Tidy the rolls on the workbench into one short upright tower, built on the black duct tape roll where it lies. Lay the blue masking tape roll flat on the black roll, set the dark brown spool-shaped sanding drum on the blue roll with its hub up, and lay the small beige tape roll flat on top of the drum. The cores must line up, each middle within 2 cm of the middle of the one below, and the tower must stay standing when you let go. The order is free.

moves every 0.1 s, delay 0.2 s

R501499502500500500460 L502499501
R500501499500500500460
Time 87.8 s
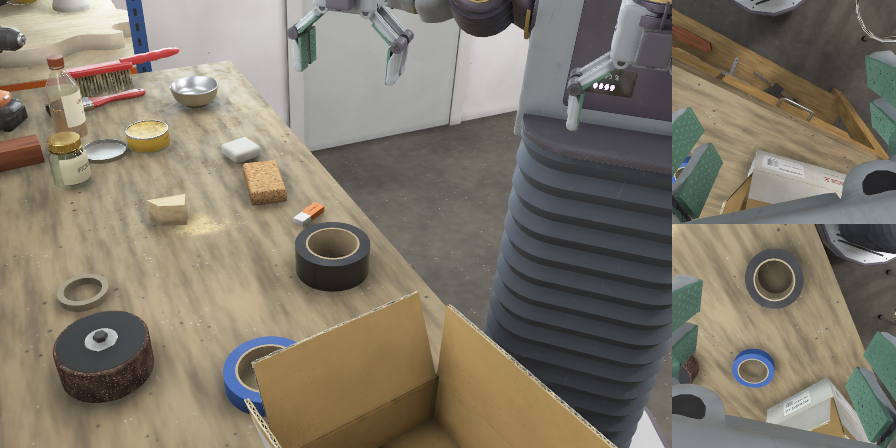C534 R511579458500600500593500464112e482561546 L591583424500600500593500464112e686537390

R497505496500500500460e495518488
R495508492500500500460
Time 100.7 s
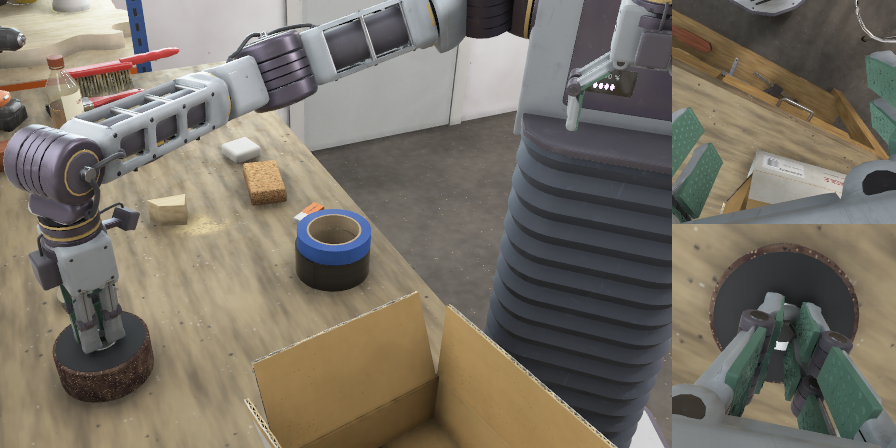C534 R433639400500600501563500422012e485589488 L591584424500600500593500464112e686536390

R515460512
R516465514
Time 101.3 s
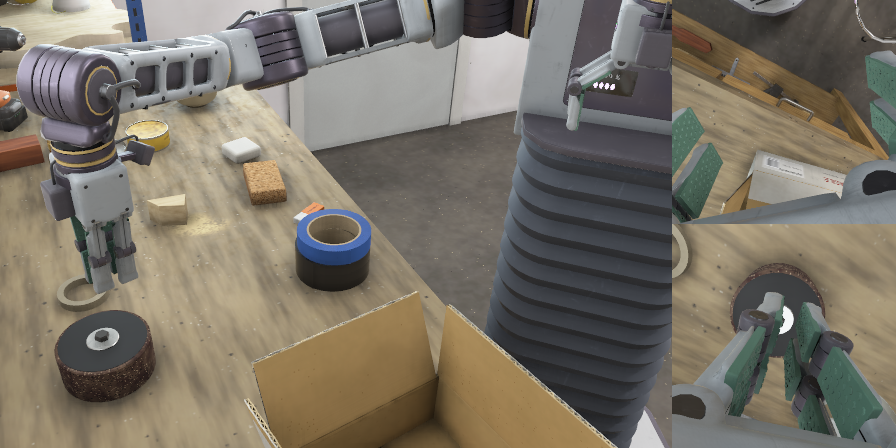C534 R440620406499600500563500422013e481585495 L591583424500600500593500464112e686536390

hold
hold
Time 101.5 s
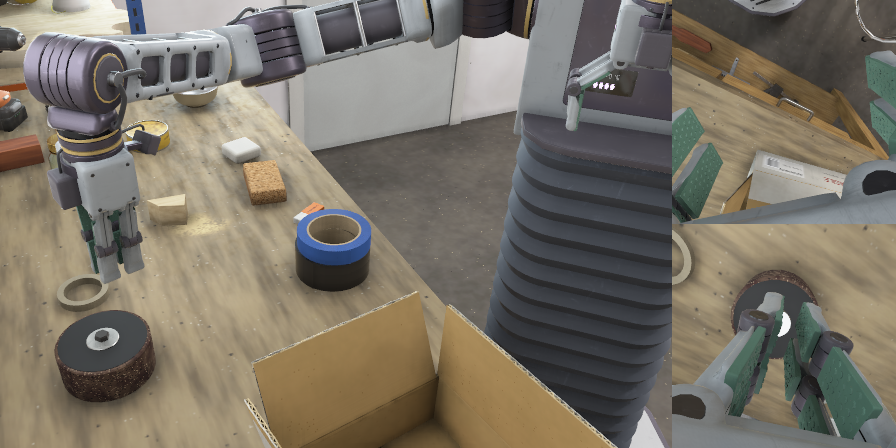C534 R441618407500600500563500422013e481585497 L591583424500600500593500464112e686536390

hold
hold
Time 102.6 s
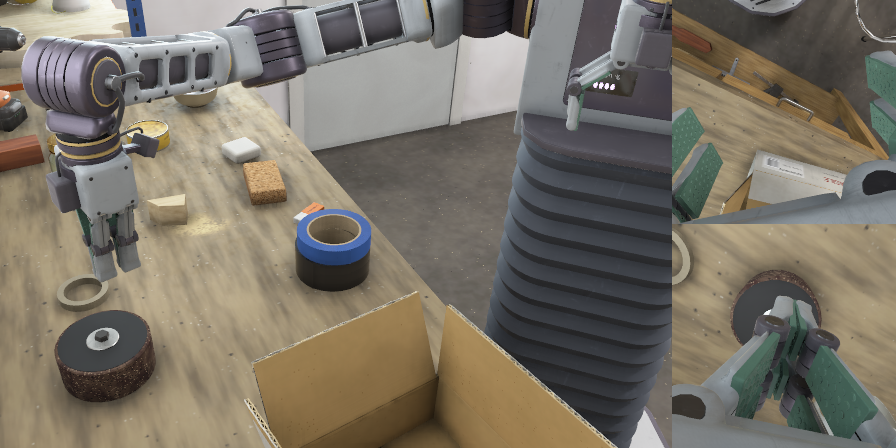C534 R439622406500600501563500422008e482586495 L591583424500600500593500464112e686536390

R490534491
R495528495
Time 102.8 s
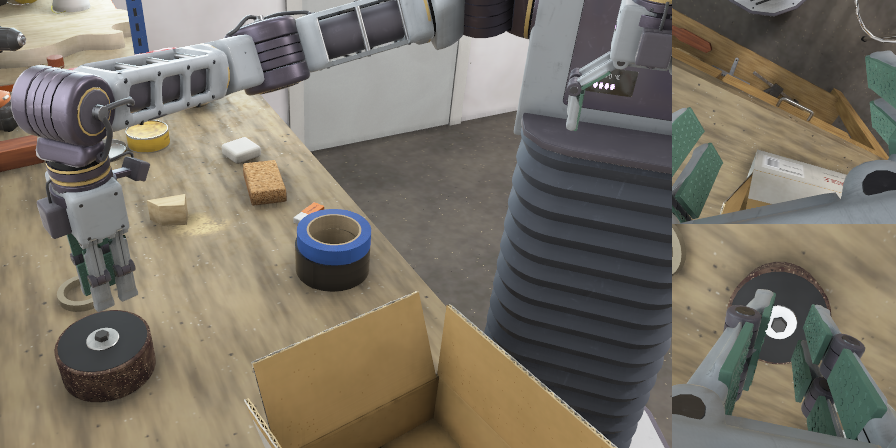C534 R436630403501600501563500422038e483587491 L591583424500600500593500464112e686536390

R499519498
R501512500
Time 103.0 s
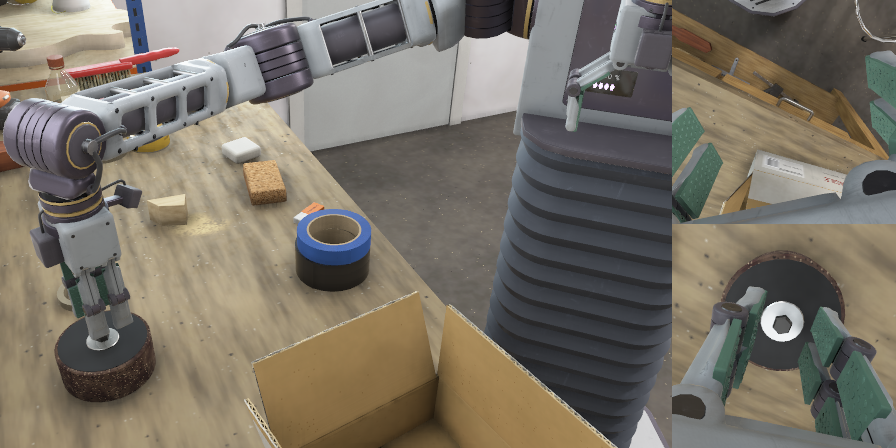C534 R434637402501600501563500422038e484589489 L591584424500600500593500464112e686536390

R501505500
R501501501
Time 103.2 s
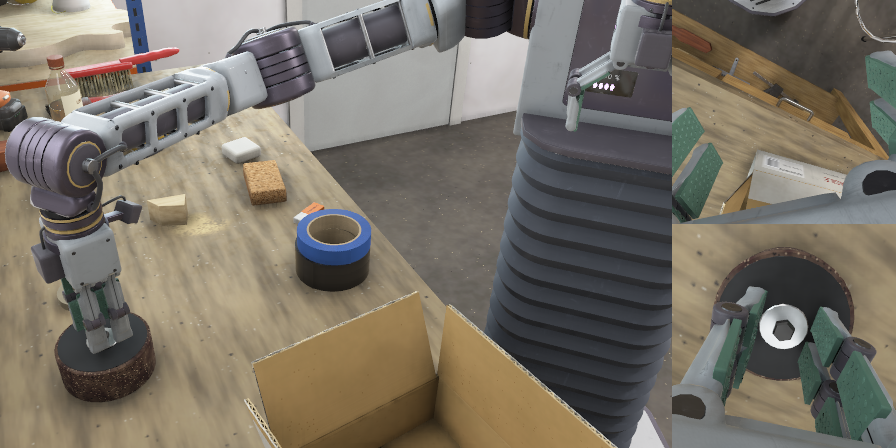C534 R434640401500600501563500422038e484590489 L591583424500600500593500464112e686536390

hold
R502498501
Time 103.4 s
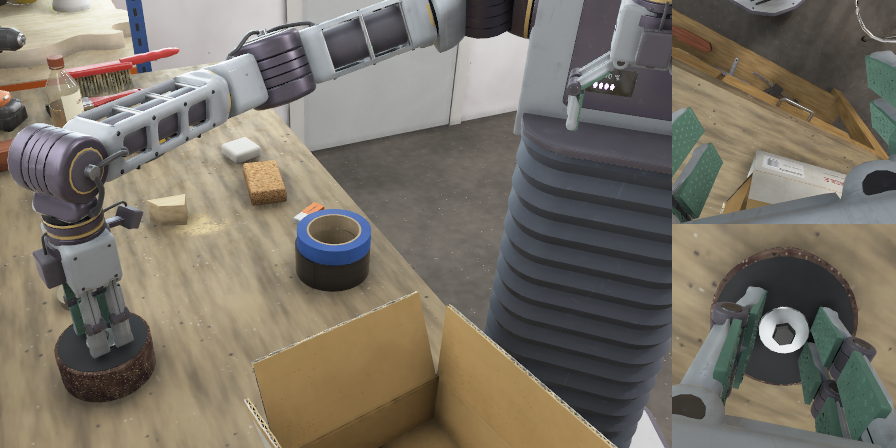C534 R434641401500600501563500422038e484590489 L591583424500600500593500464112e686536390

hold
R501498500
R501499500500500500462
hold
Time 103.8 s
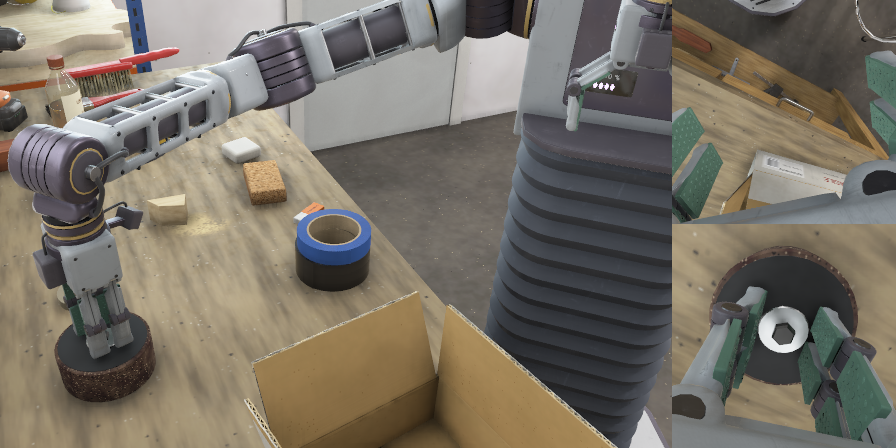C534 R434641401500600500563500422038e485590489 L591583424500600500593500464112e686536390

hold
hold
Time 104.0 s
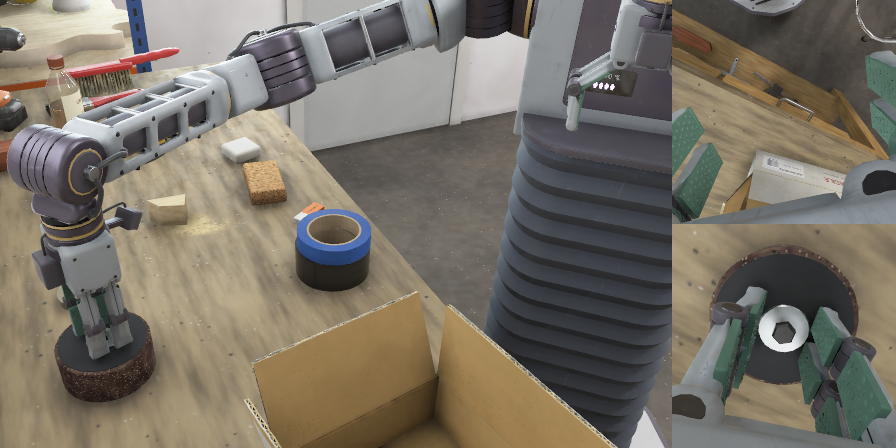C534 R434641401500600500563500422034e485590488 L591583424500600500593500464112e686536390

hold
hold
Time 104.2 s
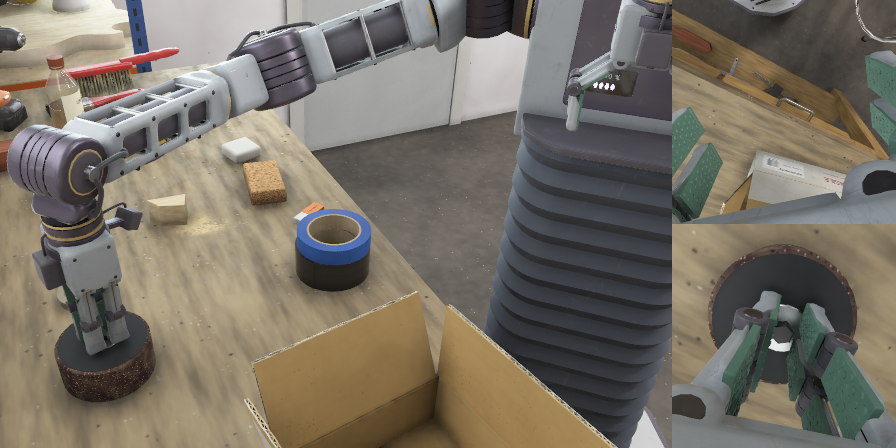C534 R434641401500600500563500422012e485590488 L591583424500600500593500464112e686536390

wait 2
R501490501
R502480502
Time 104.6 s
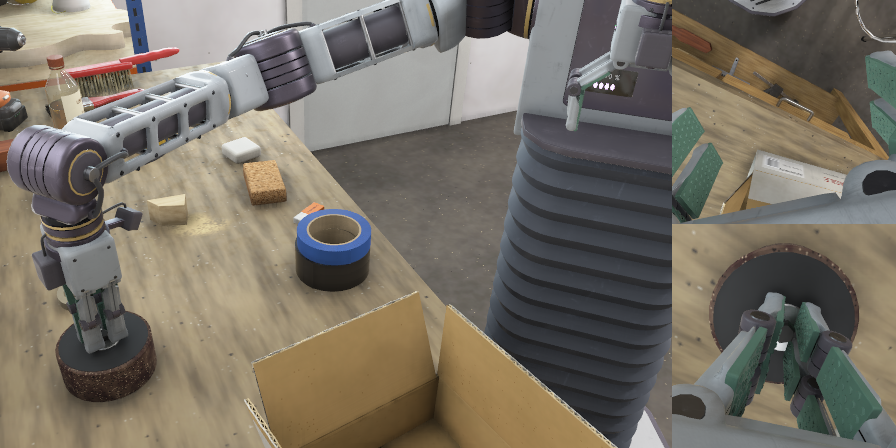C534 R434641401500600500563500422012e485590488 L591583424500600500593500464112e686536390

R506467504
R511460507
